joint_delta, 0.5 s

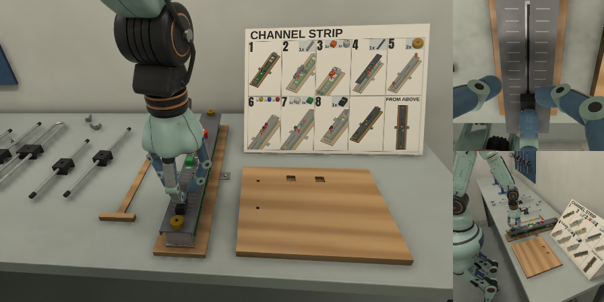R joints -1 13 137 -1 23 104, 310 3 75, 0 0 -100, -23 -97 0, 28, tips 0 -35 146, 13 8 147, -13 8 146. Torso joints 280. Base. Camera -8 -226 404, 76 34 -56, 38 -92 -5

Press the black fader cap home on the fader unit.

R500506502500491501501t500500500i500500499m500500500
